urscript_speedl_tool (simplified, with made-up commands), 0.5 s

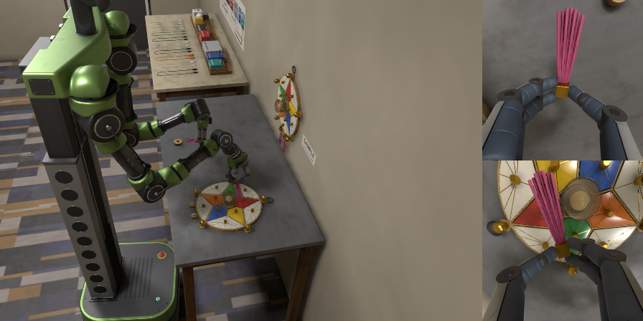R 27 1203 1298, -1 100 -1, -100 -1 -1, 9, tips 0 -15 145, 12 14 147, -12 10 145. L -141 1207 1593, -1 100 0, 9 0 100, 12, tips 0 14 145, 12 -15 146, -12 -15 146. Base. Camera 2110, 2 64 77, 100 -4 0

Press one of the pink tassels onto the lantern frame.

right: speedl(in_tool([0.009, 0.007, -0.004, 0.01, -0.01, 0.00]), a=5)
right: rq_move(255)
right: set_thumb([0.000, 0.000, 0.000])
right: set_index([0.000, -0.002, -0.002])
right: set_middle([0.000, 0.002, 0.003])
left: speedl(in_tool([0.006, -0.009, -0.006, -0.01, -0.01, 0.00]), a=5)
left: rq_move(255)
left: set_thumb([0.000, 0.000, 0.000])
left: set_index([0.000, 0.000, 0.000])
left: set_middle([0.000, 0.000, 0.000])
set_base([-0.121, -0.157, 0.101])
